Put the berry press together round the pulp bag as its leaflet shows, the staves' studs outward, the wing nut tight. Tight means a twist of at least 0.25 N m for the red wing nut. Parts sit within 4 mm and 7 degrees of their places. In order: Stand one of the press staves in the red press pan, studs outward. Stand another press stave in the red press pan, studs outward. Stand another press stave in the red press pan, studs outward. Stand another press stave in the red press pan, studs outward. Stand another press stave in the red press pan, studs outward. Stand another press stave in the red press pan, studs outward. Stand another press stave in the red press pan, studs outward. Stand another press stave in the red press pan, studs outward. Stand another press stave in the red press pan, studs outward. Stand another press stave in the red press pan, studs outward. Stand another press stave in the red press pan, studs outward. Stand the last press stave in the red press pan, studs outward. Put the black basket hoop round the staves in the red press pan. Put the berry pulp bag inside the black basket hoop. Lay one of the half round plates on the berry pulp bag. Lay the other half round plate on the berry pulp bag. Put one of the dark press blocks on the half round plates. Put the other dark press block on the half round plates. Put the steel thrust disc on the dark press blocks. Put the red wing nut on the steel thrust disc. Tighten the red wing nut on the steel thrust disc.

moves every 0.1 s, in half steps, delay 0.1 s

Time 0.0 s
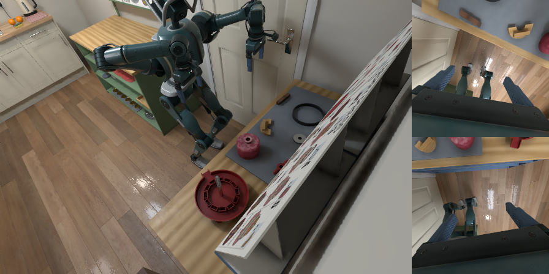C550 R462645432500600500442500418110e388595440 L539656487500600500442500418110e548621559

hold
R500496500 L500496500
R500484500e500484500 L500484500e500484500
R500468500e500468500 L500468500e500468500
R500454500e500456500 L500454500e500456500
R500448500e500454503 L500446500e498452499
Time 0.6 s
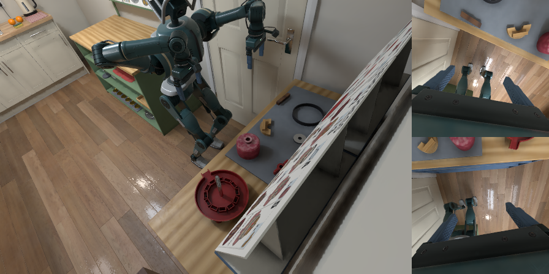C550 R462639433500600500442500418110e388589440 L539650487500600500442500418110e548616559

R500450500e500454503 L498450499e498454499
R500454500e500458500 L500456500e498456499
R500458500e500458500 L500460500e500458500
R500462500e500460500 L500460500e500460500
R500462500e500460500 L500462500e500462500
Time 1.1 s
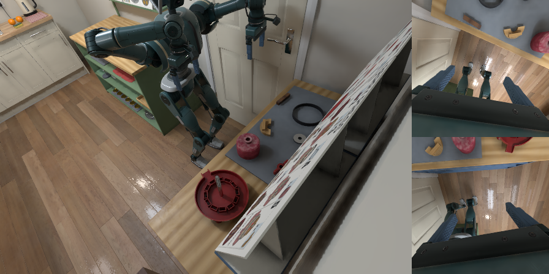C550 R462627432500600500442500418110e388580440 L539639487500600500442500418110e547606559

R500462500e500460500 L500462500e500462500
R500460500e500460500 L500460500e500460500
R500466500e500462497 L500466500e502462501
R500476500e498468496 L500476500e503470502
hold
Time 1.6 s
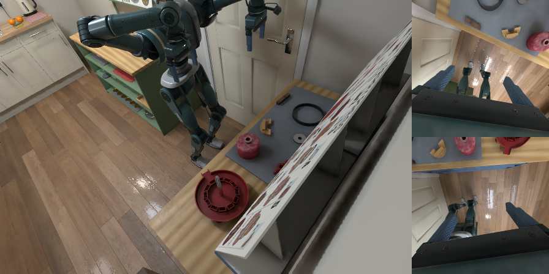C550 R462617433500600500442500418110e388568440 L539629487500600500442500418110e548594559

hold
hold
L500498500
hold
B502499499
B511494497
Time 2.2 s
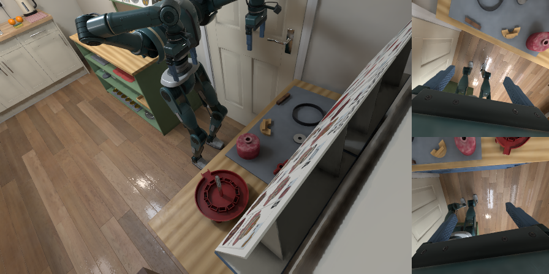C550 R462617433500600500442500418110e388567440 L539629487500600500442500418110e548594559

B524487493
B537480488
B546475485
B551472484
B551472484
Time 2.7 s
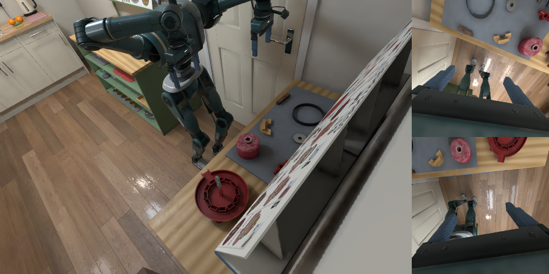C550 R466617415500600500439500421110e393567422 L545629466500600500439500421110e558594534

B547475485
B538480488
B525487492
B511494496
hold
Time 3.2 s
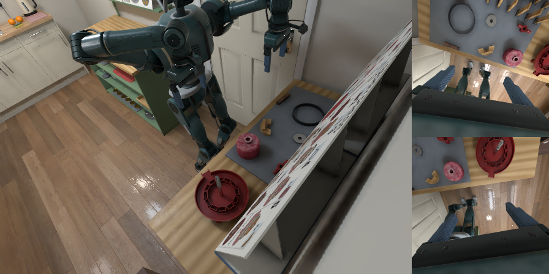C550 R471618392500600501436500423110e397568406 L551629440500600501436500423110e566594512

B499500500
B501499500
B503498499
B504498499
B505498499
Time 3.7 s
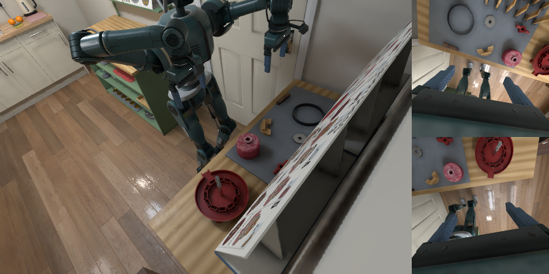C550 R470617392500600500436500423110e397567406 L551629440500600500436500424110e566594511

B506497498
B507497498
B507496498
B507496498
B508496497
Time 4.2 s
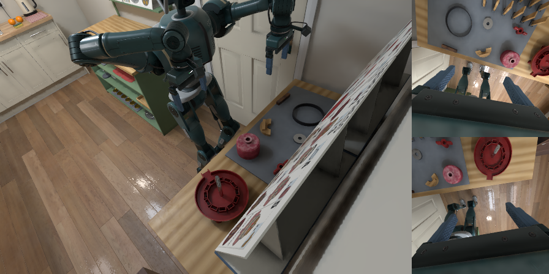C550 R471617389500600500435500424110e397567402 L552629436500600500435500424110e567594507

B508496497
B509495497
B509495497
B509495497
B509495497
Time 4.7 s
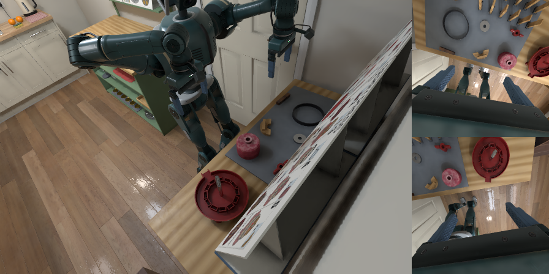C550 R471617384500600500434500425110e398567398 L553629431500600500434500425110e569594501

B510495497
B510495497
B510495497
B510495497
B510495497
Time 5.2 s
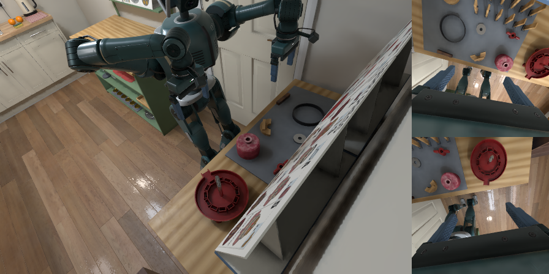C550 R472617378500600500433500425110e399567393 L554629424500600500433500425110e571594494

B509495497
B509495497
B509495497
B508495498
B508496498
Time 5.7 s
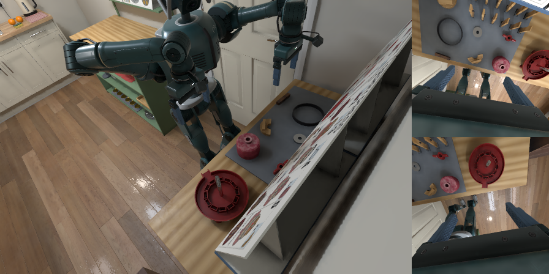C550 R473617374500600500433500426110e400567390 L555629419500600500433500426110e573594489

B507496498
B507497498
B506497498
B505497498
B504497498
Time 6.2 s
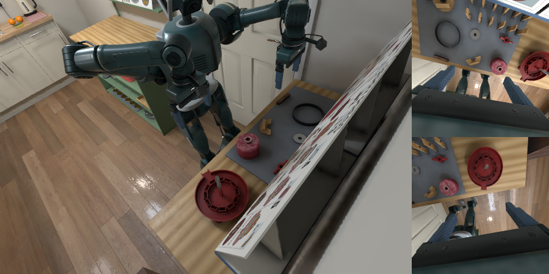C550 R473617369500600500432500427110e400567386 L556629413500600500432500427110e574594483

B504498499
hold
B502499500
hold
hold
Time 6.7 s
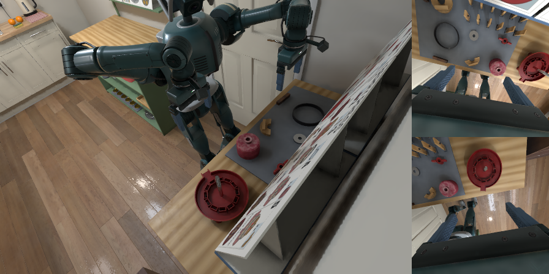C550 R474617368500600500432500427110e401567384 L557629412500600500432500427110e575594481

hold
hold
hold
hold
hold
hold
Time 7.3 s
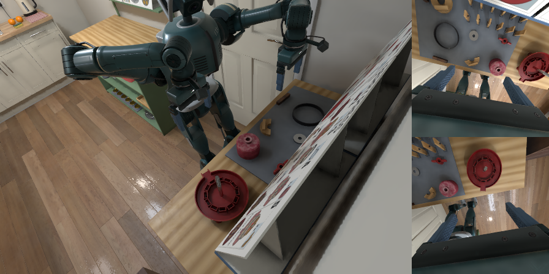C550 R473617367500600500432500427110e401567385 L556629412500600500432500427110e575594482

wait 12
L498500499
L495502497498498503500
L488504493495496509500
L478506490493492512500e504504505
L471506486490488517500e504504505
L462504483489486524500e507508508
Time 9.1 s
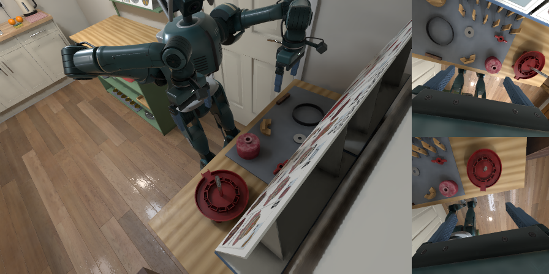C550 R474617367500600500432500427110e401567385 L552630409491600495436491423110e576595482

L454504480488482530500e509512508
L447500476487478534500e508514509
L440494475488476541500e510516510
L434486474488472549500e511518513
L433476473490466554500e513518514
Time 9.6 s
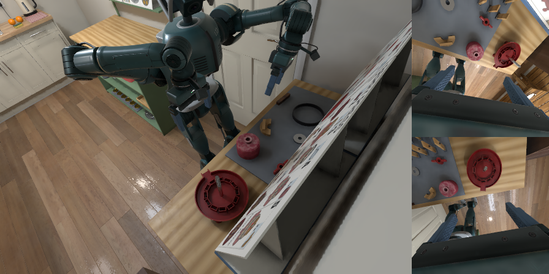C550 R473617367500600500432500427110e401567385 L537628403461590480461464415110e578598485

L431466472493462561500e514522515
L434452471498460568500e513522517
L440442472504458574500e512524519
L447432472510456579500e512528519
L461420471513454586500e515528522
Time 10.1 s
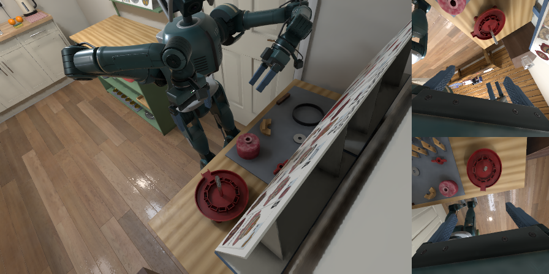C550 R473617367500600500432500427110e401568385 L521615396427554458521459411110e581604489

L479414472519454592500e514530524
L500412472527454598500e513528526
L520414470531456603500
L543420469536456606500
L563434471540458611500
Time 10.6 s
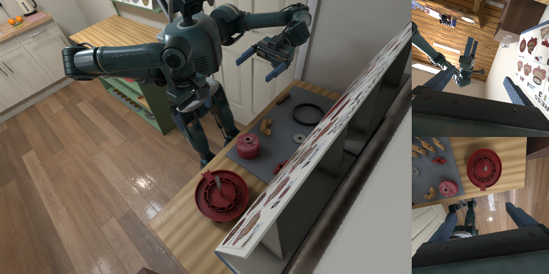C550 R473617367500600500432500427110e401568385 L523593388427500432566525429110e584611495

L582452473541462613500
L597474475543462614500
L609500479545464615500
L614526487545464615500
L614552494545464615500
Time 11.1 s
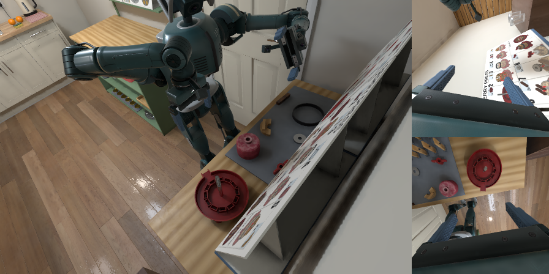C550 R473617367500600500432500427110e401568385 L548589382471477407514595472110e587619503

L608576504544462613500
L598598515544460608500e504524530
L585614528543458603500e502520529
L570624543543456598500e502518529
L561624558541454590500
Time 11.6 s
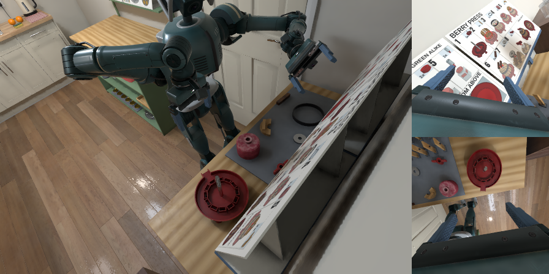C550 R474617367500600500432500427110e401567384 L572615388516512402429571497110e588625511

L557612570537450581500
L549596579531450571500
L539590585530450561500e496522530
L527586589531452555500e496522528
L516578590529454549500e497518526
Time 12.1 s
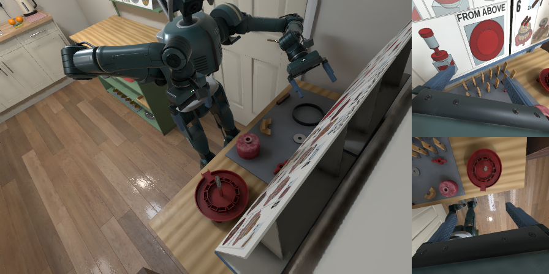C550 R474617367500600500432500427110e401567384 L583641409535555424406520472110e587631519

L509570588528458544500e497516526
L504558585527462537500e496514523
L502550582526464531500e497512521
L497542574523468525500e497510517
L494534566520472521500e498508515
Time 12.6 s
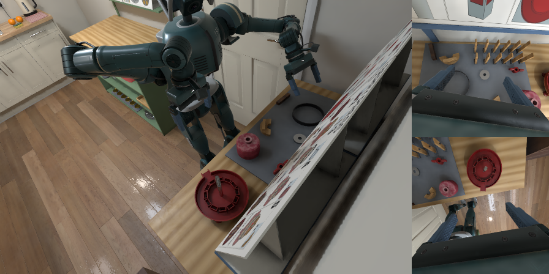C550 R473617368500600500432500427110e401567384 L584656429534580450417501445110e586634525

L494526559518476517500e498506512
L494520550515480513500e497504510
L496514539513484510500e498502508
L496510528510488506500e498502503
L497506517507494504500e499502502
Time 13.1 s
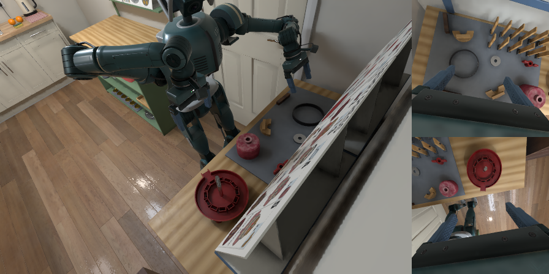C550 R474617367500600500432500427110e401567385 L583662443530590469429500429110e585636529

hold
hold
L500500500
L500500500
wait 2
R503500502502504497500
R507502504505510491500
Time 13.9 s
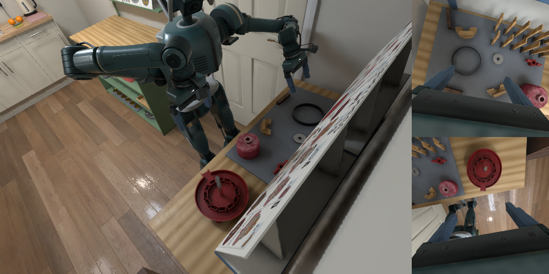C550 R474617367500600500432500427110e401568384 L582662444530591470430500429110e585636529

R510504506509516484500e486512501
R516502509512522479500e480514502
R523500513517528475500e474518501
R528498516522534469500e470524499
R535494515530540464500e466530499
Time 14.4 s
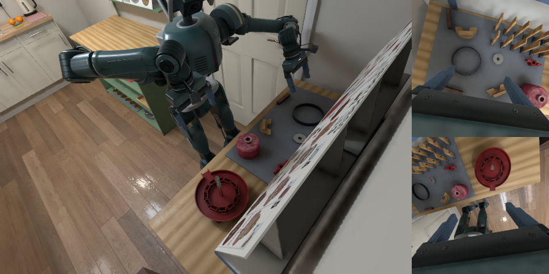C550 R478618370518598509421520442110e395572385 L582662444530591470430500429110e585636529

R539486516536546461500e466536499
R544476516543550458500e464542498
R548466516553552456500e464550498
R552456514563556455500e466556495
R553444508572556454500e468562491
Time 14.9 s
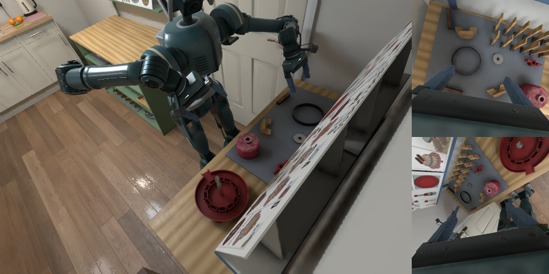C550 R489612374560576527422563496110e386583384 L582662444530591470430500429110e585636529

R551432499583556455500e472566489
R546424492594552457500e479572488
R540418482605548457500e486578485
R535418472616540458500e495580481
R531422462626534461500e507580476
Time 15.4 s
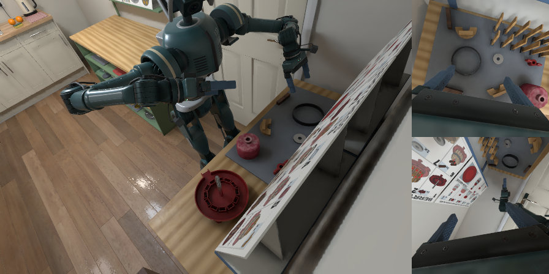C550 R502592372594518528466551579110e381602381 L582662444530591470430500429110e585636529

R530436455633524465500e517580475
R532448452638514468500e529576470
R535470451644506474500e539572467
R544488456645498480500
R555512469642490485500
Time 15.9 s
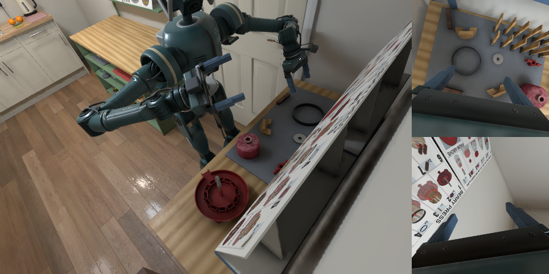C550 R510579360595470501481442579110e389621373 L582662444530591470430500429110e585636529

R567534483643486492500
R575556502638484501500e574538467
R579572520631486508500e576526468
R577586535626490514500e576514472
R570596547619494522500e576506477
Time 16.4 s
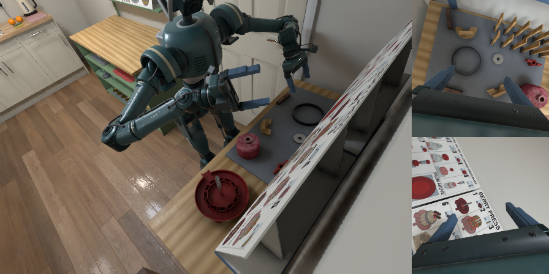C550 R529592360596484478477408467110e409630364 L582662444530591471430500429110e585636529

R559604554609500528500e571500481
R547610559598506533500e570494482
R533608558588512536500e570488487
R519606559579518539500e563486490
R505602556569524540500e561484494
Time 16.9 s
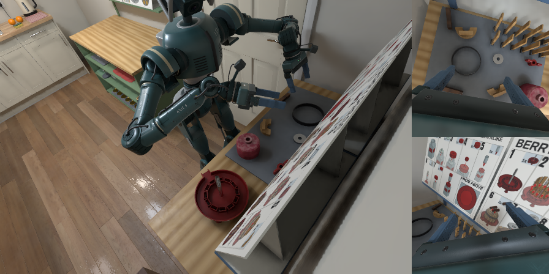C550 R542620374593531479490467406110e426628360 L582662444530591471430500429110e585636529

R493596552559528541500e558482496
R484588544551532540500e554482499
R475576539542534540500e551480499
R469568533532534537500e546480501
R466558527524534535500e545480503
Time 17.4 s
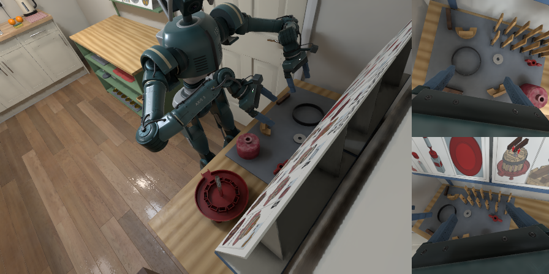C550 R538643387569570481467507406110e440624360 L582662444530591471430500429110e585636529

R466548520517534531500e537480503
R466540515512532528500e533484503
R467530513508528523500e527484502
R469528510504524521500e526488503 Le500502500
R474518506503520518500e520488505
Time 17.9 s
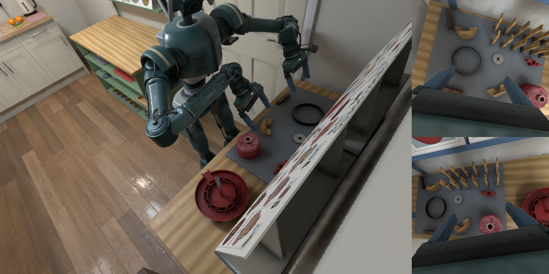C550 R529655392543587475440506420110e448620360 L582663444530591470430500429110e586637529

R477512503501518514500e517488503 Le499494502
R482512503501514510500e512494502
R490506501499508506500e507496500
R495502501
R497502501
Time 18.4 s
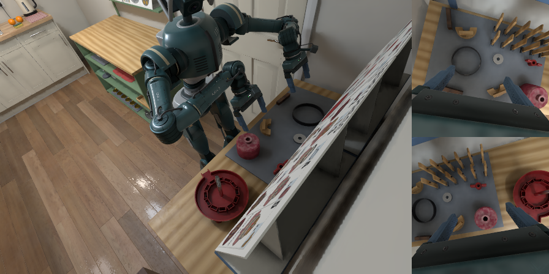C550 R525657392530591470430500429110e451618361 L582662444530591470430500429110e586637529

hold
hold
hold
R507502500
R514504499502502501492
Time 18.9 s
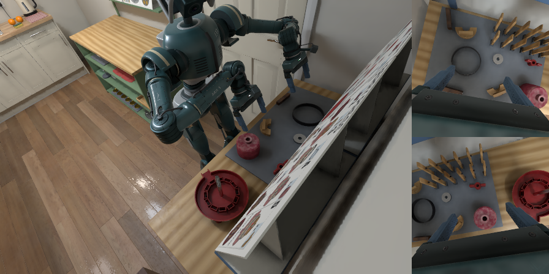C550 R525657392531591470430500428110e451618361 L582662444530591470430500429110e586637529

R526508499
R536512498500500500486
R548514500
R558516499500500500487
R573518498500500500500
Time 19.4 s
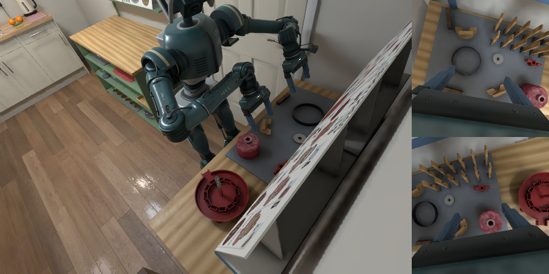C550 R534660392530591471430500429089e457619363 L582662444530591470430500429110e586637529

R583522497498500499483
R592526497
R594528496500500500482
R593530498e563504539
R588530500499498497484 Le500500500
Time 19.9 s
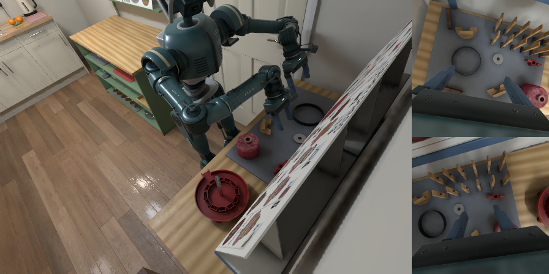C550 R559668391529591471430499429054e477622372 L582662444530591470430500429110e586637528

R583532497
R577536491501500498492
R563546487
R548546484
R530542485
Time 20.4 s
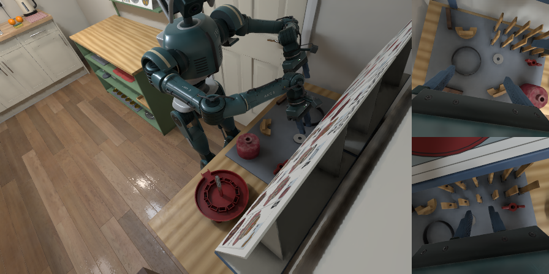C550 R577678389529591471430500429037e489626383 L583662444530591471430500429110e586637529

R519536488499500497497
R510528490
R508518493
hold
R501502498
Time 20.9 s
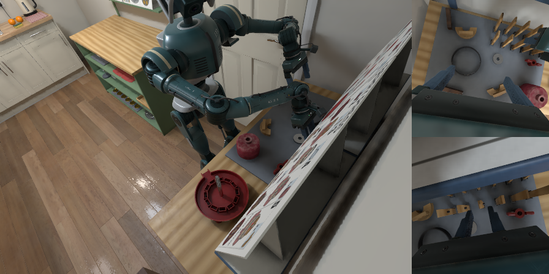C550 R580684387530591471430500429034e490629385 L582662444530591470430500429110e586637529

hold
hold
R504504498
R506510497
R508520493
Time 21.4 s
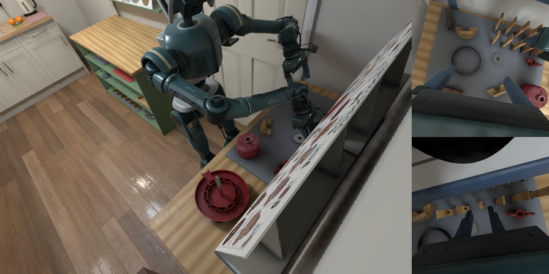C550 R580685386530591471430500429034e491630386 L582662444530591470430500429110e586637529

R509528492
R510532490
R509534489
R510532487
R510530490
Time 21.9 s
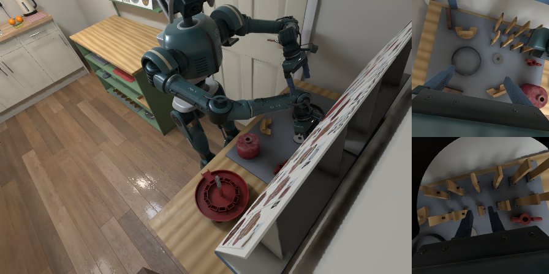C550 R583693383530591471430500429034e493634389 L582662444530591470430500429110e586637529

R508522493
R505514496
R504506498
hold
R500500500
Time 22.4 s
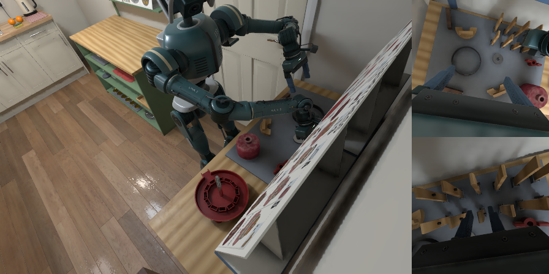C550 R584697382530591471430500429034e494635392 L582662444530591470430500429110e586637529

hold
R500500500500500500466
R500500500
hold
hold
hold
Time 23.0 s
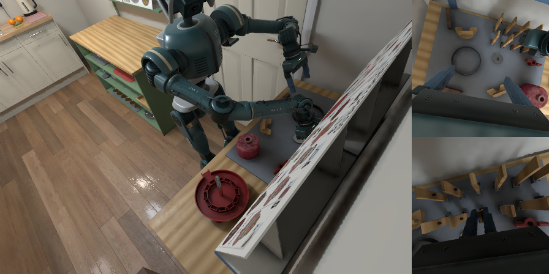C550 R584697382530591471430500429010e494635392 L582662444530591470430500429110e586637529

hold
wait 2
R500494500
R500488500
R500482500
R500480500
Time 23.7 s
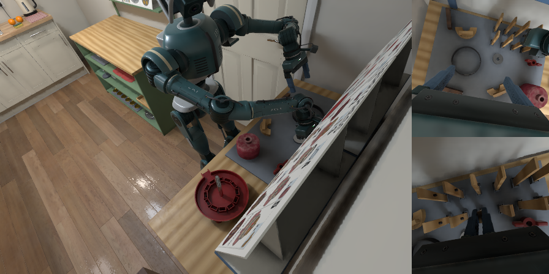C550 R584695382530591471430500429009e494634391 L582662444530591470430500429110e586637529

R498474503
R493466508
R488456514
R484448516e490470478
R480440519499498502500
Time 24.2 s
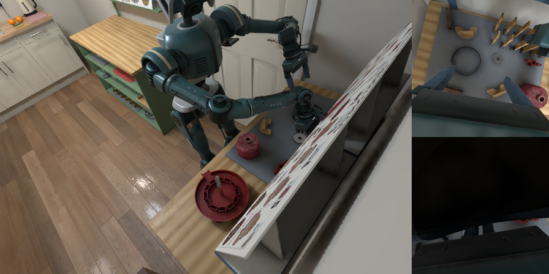C550 R582685385531591471430501429009e492630387 L582662444530591470430500429110e586637529

R474438517499494502500
R468440516502486501500
R462446510502476501500
R460462502500468500500
R460476498500464500500
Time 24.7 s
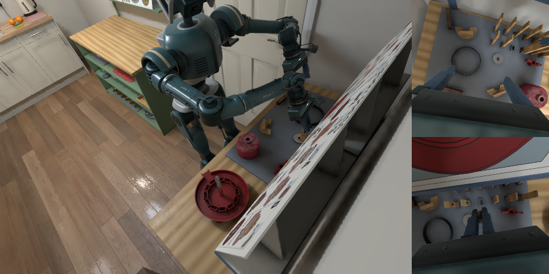C550 R573670388535591476442500418009e483624377 L582662444530591470430500429110e586637529

R463490493500464500500
R464496491502464501500e453496466
R467498490500462500500
R467496490500462500500
R466496492500462500500
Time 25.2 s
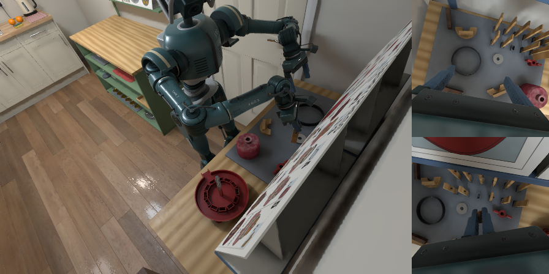C550 R564668386541590489473500404009e470623368 L582662444530591470430500429110e586637529

R464496491500464500500
R464496491500464500500
R466496492501462503500
R466496492501462503500
R463494493500462500500
